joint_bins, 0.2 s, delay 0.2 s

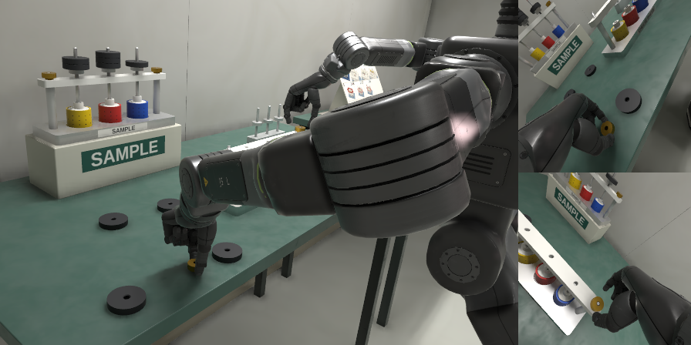R joints 95 47 -91 118 61 -71 62, 470 -126 1013, 0 0 -100, 97 26 0, 28, tips 15 17 125, 15 77 126, 6 43 74, -10 40 66, -21 39 59. L joints 92 99 -117 121 82 -31 -9, 328 391 867, 0 0 -100, -87 49 0, 12, tips 14 -28 124, 15 -65 126, 7 -45 63, -10 -43 56, -22 -42 51. Torso joints 312. Base. Camera -119 847 1272, 55 -76 -35, -79 -61 9

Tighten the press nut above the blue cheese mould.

128 128 128 128 128 128 128 248 129 118 126 130 135 127 128 162 143 128 128 128 128 128 128 128 128 128 128 128 128 128 0 128 128 128 128 128 128 128 128 128 128 128 128 128 128 128 128 128 128 128
